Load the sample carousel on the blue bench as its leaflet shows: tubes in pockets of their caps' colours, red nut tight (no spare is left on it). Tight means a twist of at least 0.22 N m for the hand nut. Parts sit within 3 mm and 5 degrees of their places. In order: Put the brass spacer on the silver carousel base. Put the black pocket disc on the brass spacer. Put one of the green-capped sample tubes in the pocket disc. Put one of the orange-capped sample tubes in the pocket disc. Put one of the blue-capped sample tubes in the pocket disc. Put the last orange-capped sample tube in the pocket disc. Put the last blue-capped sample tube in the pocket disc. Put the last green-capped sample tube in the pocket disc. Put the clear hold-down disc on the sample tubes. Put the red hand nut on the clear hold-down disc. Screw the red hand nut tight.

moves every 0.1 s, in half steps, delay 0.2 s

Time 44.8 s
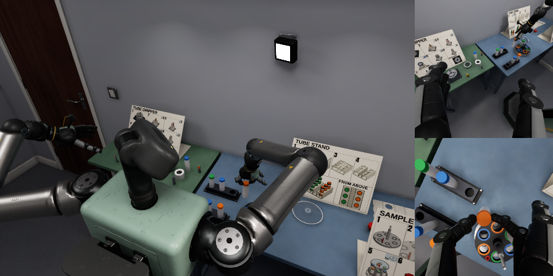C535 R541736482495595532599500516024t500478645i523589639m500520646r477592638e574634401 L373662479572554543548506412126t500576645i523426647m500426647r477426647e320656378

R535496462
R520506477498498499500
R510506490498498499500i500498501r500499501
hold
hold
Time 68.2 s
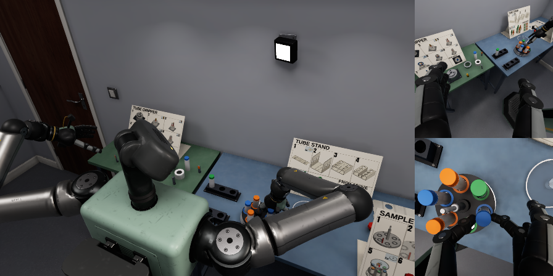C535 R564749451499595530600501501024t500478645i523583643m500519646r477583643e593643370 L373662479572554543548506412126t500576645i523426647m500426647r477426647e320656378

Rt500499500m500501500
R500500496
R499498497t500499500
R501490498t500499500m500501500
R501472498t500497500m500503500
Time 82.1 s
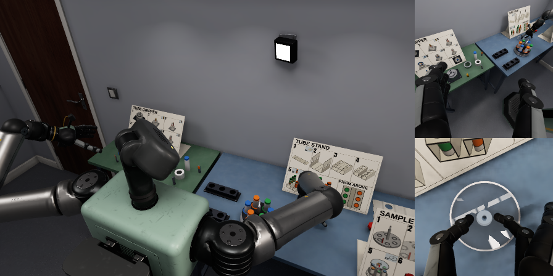C535 R615771468526593526570500429035t500473645i523603629m500525646r477603629e586662387 L373662479572554543548506412126t500576645i523426647m500426647r477426647e320656378

Rt500505500m500495500
Rt500505500m500501500
Rt500505500m500501500
Rt500502499i500499501m500495499r500499501
Rt500504498i500496504m500489497r500496504
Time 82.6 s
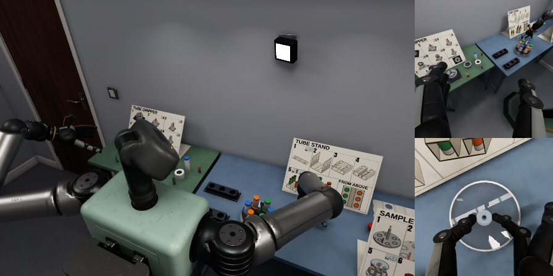C535 R615771468527593527570500429027t500478645i523603629m500523647r477603629e586662387 L373662479572554543548506412126t500576645i523426647m500426647r477426647e320656378

Rt500506498i500494505m500485496r500494505
R501498498i500494505m500487496r500494505
R501480498t500507498i500494505r500494505
R498458499t500506498i500494505m500490497r500494505
R497432498t500505498i500493505m500492497r500493505
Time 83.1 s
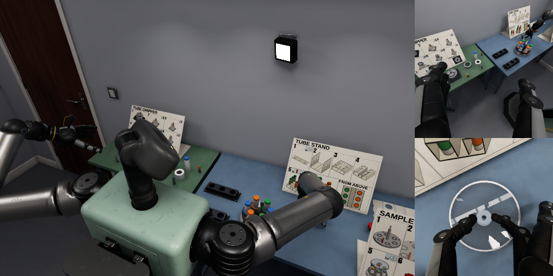C535 R615771468526593526570500429024t500478645i523597634m500520646r477597634e586662387 L373662479572554543548506412126t500576645i523426647m500426647r477426647e320656378

R491412495500498500500i500496502m500493498r500496503
R483402493500496500500m500492497e511440476
R471400490500496500500t500506498i500496502m500490497r500498501
R459404488500494500500t500507498i500493504m500489497r500499501
R446412486500494500500r500499501
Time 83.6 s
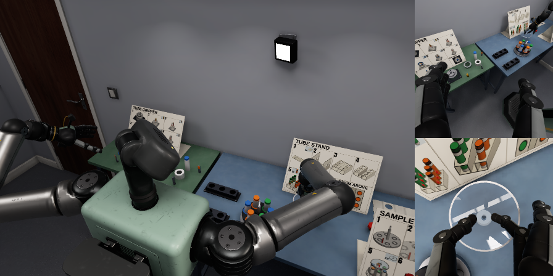C535 R613750467526593527571500430025t500478645i523590639m500521646r477591639e589651382 L373662479572554543548506412126t500576645i523426647m500426647r477426647e320656378

R430430481499494502500i500493504r500497502
R413452478499492502500i500494503m500489496r500499501
R404476475500492500500
R399490475500494500500
R397498474497494501500e492486514
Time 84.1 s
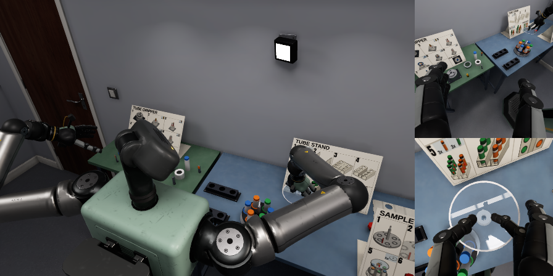C535 R594732463524593529576500435024t500478645i523580644m500520646r477587641e591640374 L373662479572554543548506412126t500576645i523426647m500426647r477426647e320656378

R397500474499494502500
R397500474500494500500
R398500472500494500500
R401498476499494502500
R408500475499494502500
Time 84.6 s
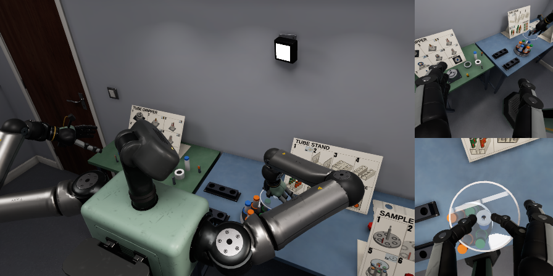C535 R567732456523592530579500439024t500478645i523579645m500520646r477589640e590637377 L373662479572554543548506412126t500576645i523426647m500426647r477426647e320656378

R428500480
R452498487500498500500
R477498492
R494500494499498502500e494492506
Re501496498
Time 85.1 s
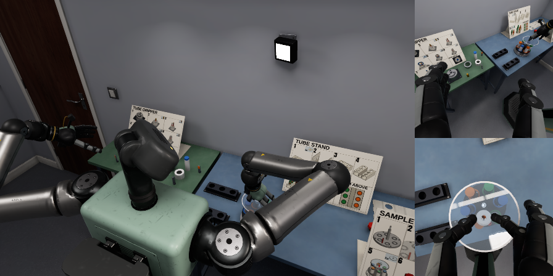C535 R548731452522592531581500442024t500478645i523579645m500520646r477589640e585636387 L373662479572554543548506412126t500576645i523426647m500426647r477426647e320656378

hold
hold
R512502511
R521506523
R522514522
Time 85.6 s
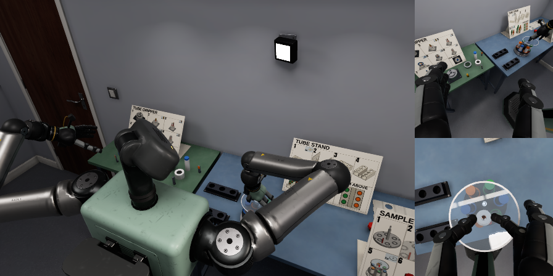C535 R548732452521593531582500442024t500478645i523579645m500520646r477589640e584635387 L373662479572554543548506412126t500576645i523426647m500426647r477426647e320656378

R518522517
R509528508
R504536500
R502534497
R502532497
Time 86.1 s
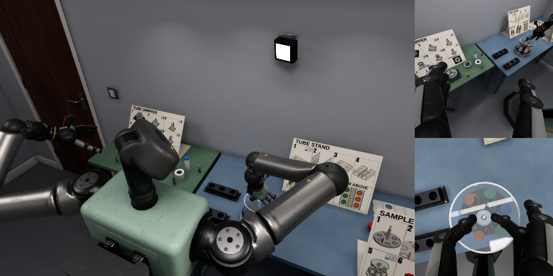C535 R552738457521593530582500442024t500478645i523579645m500520646r477589640e585639388 L373662479572554543548506412126t500576645i523426647m500426647r477426647e320656378

R501520498
hold
hold
hold
R502504497500502500500t500505499i500499500m500491498
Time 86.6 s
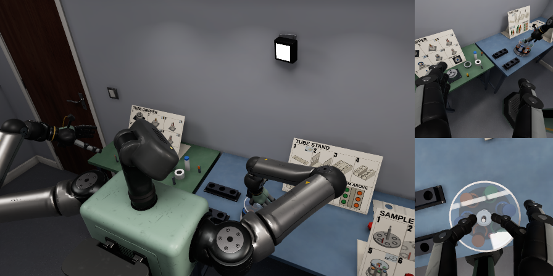C535 R552743457521593531582501442024t500478644i523579645m500520646r477589640e585643389 L373662479572554543548506412126t500576645i523426647m500426647r477426647e320656378

R502504497500504500500t500502500m500497500
Rt500499500i500501500m500501500
R502502497i500501500
R502500497t500499500m500501500
R502496497t500498500m500501500
R500478496t500496500m500503500
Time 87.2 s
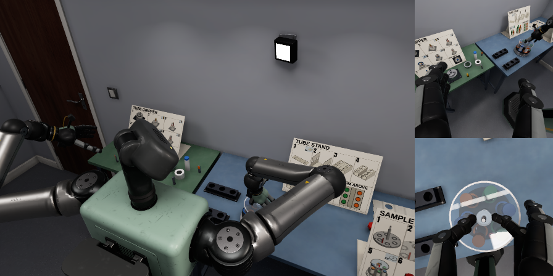C535 R552743457522593531581501441026t500477644i523579645m500522646r477589640e584643389 L373662479572554543548506412126t500576645i523426647m500426647r477426647e320656378

R500454496t500492500i500508496m500507500r500504497e499470493
R500428496t500489500i500514492m500510500r500507495e497452489
R500410496t500488500i500517489m500512500r500510492
R499396497t500489500i500513491m500511500e494432478
R503392495i500510492e490422473
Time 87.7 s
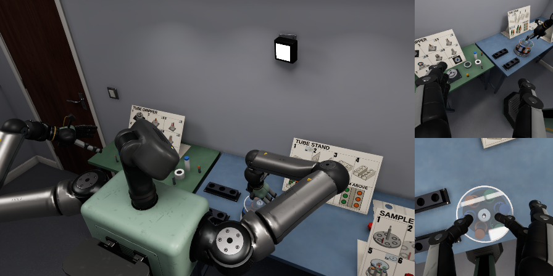C535 R552731457522593531581500441043t500469645i523589640m500530646r477594637e584637388 L373662479572554543548506412126t500576645i523426647m500426647r477426647e320656378

R517400487499500502500i500506495r500504497e490422460
R533412478i500504497e497432445
R557436464496502502500
R580462451494504503500i500501499r500504496
R593486445492504502500r500504496
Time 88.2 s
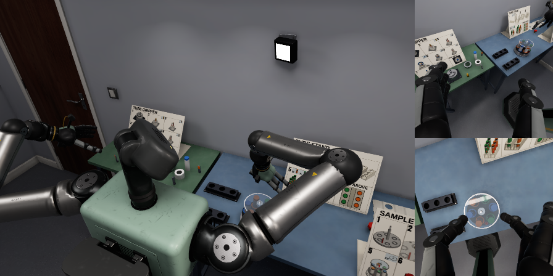C535 R557706454521593531581501441061t500460645i523602630m500539646r477598633e583618377 L372662479572554543548506412126t500576645i523426647m500426647r477426647e320656378

R596496444493504501500
R593500445495504502500
R592498444495504502500e518518432
R593498442493504501500
R592498444493504501500
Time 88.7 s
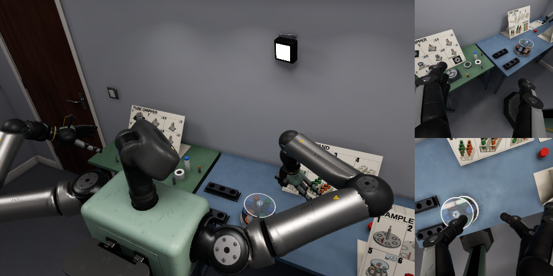C535 R582703440520595524578499438061t500460645i523602629m500539646r477598633e591622357 L373662479572554543548506412126t500576645i523426647m500426647r477426647e320656378

R590500447495504502500
R582500452496504500500
R560504463496504500500
R537506475
R516504488
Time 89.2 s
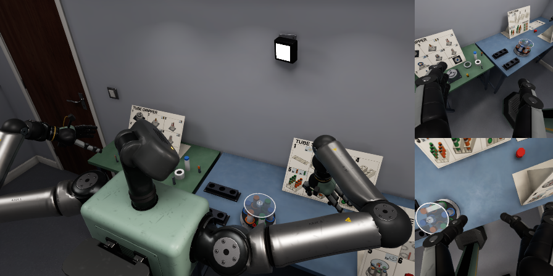C535 R605703426519596518576497435061t500460645i523602629m500539646r477598633e595628342 L373662479572554543548506412126t500576645i523426647m500426647r477426647e320656378

hold
hold
hold
hold
B504495500
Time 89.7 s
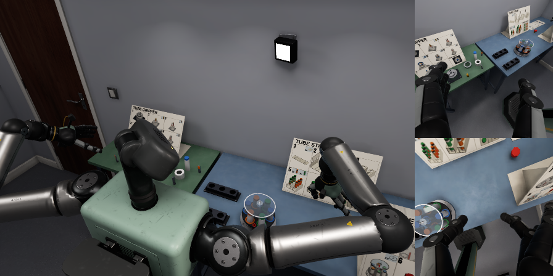C535 R608704424520596517576496435061t500460645i523602629m500539646r477598633e595630340 L373662479572554543548506412126t500576645i523426647m500426647r477426647e320656378

B510486500
B517476500
R512506500499500502500 B524468500
B530460499
B534454499
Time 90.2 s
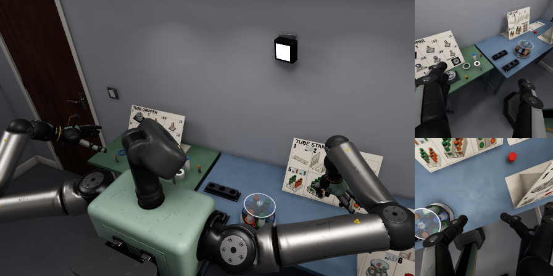C535 R615703426520596517576496435061t500460645i523602629m500539646r477598633e601630341 L380662480572554543548506412126t500576645i523426647m500426647r477426647e326656379

B537449500
B539447500
B539448499
B538449499
B535452500
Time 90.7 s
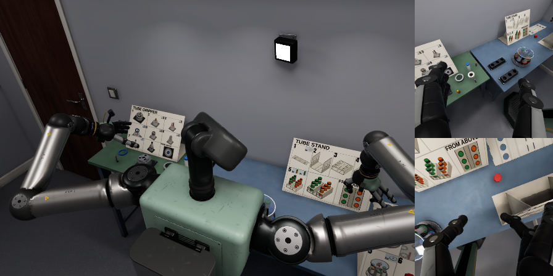C535 R649704432520597517576496435061t500460645i523602629m500539646r477598633e632630347 L414662487572554543548506412126t500576645i523426647m500426647r477426647e357656385

B531457500
B526465500
B520473499
B513482500
B506492500
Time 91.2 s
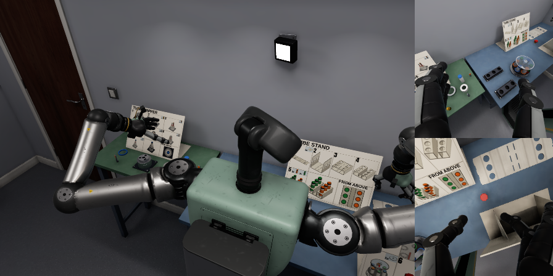C535 R678704437519597517576496435061t500460645i523602629m500539646r477598633e662630352 L443662492572554543548506412126t500576645i523426647m500426647r477426647e386656390

hold
R492494498
hold
hold
hold
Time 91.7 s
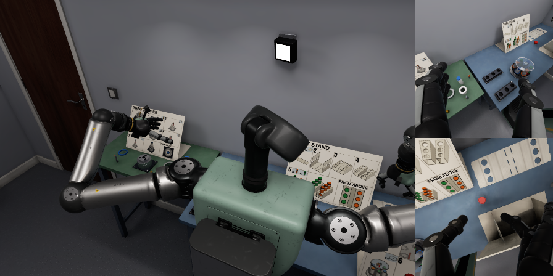C535 R680703437520597517576496435061t500460645i523602629m500539646r477598633e667630353 L445662492572554543548506412126t500576645i523426647m500426647r477426647e392656391

hold
hold
hold
R497516498499500502500
R498542499495500504500
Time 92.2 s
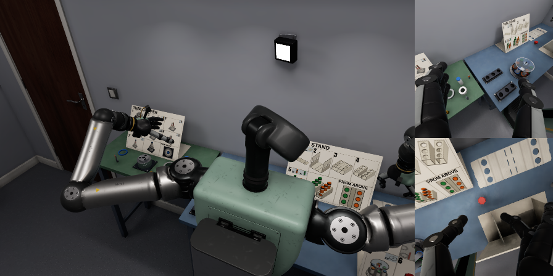C535 R681704437520597517576496435061t500460645i523602629m500539646r477598633e667630353 L446662493572554543547506412126t500576645i523426647m500426647r477426647e392656392

R500570500493500508500
R500588500491500511500
R501598498490500513500
R499602497490500513500e503522539
R497604498490500513500e502526545
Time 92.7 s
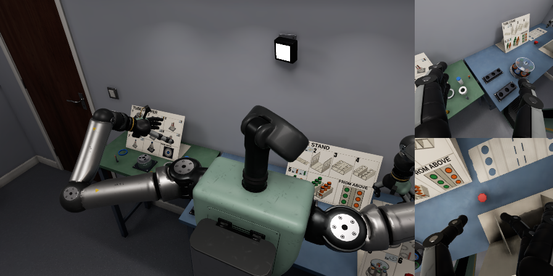C535 R680720438513599511576497435061t500460645i523602629m500539646r477598633e668633358 L446662493572554543547506412126t500576645i523426647m500426647r477426647e392656392

R497600501491500511500e503542548
R498594499492500509500e502550545
R499586497492500509500
R499566497
R499546497e499530513
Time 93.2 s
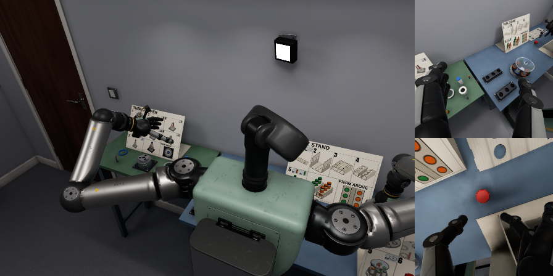C535 R680748437502600501576499435061t500460645i523602629m500539646r477598633e669643369 L446662493572554543547506412126t500576645i523426647m500426647r477426647e392656392

R499522497e501522503
Re500510500
hold
hold
hold
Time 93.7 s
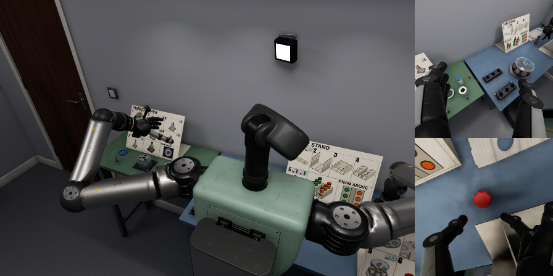C535 R680756437500600500576500435061t500460645i523602629m500539646r477598633e669649373 L446662493572554543547506412126t500576645i523426647m500426647r477426647e392655391

hold
R507514508t500503500m500497500
R512532516t500505500m500495500
R513540519
R512540516t500505500m500495500
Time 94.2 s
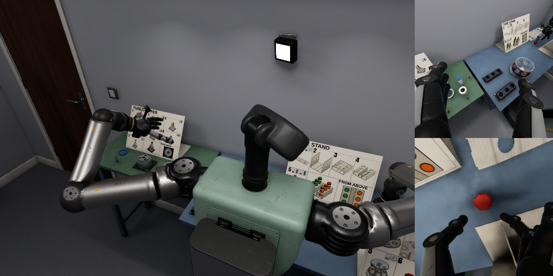C535 R680758439500600500576500435059t500461645i523602629m500538646r477598633e669649374 L446662493572554543547506412126t500576645i523426647m500426647r477426647e392655392

R508534509t500505500m500495500
R503526502t500505500m500495500
R501514498t500505500m500495500
Rt500505500m500496500
Rt500505500m500496500
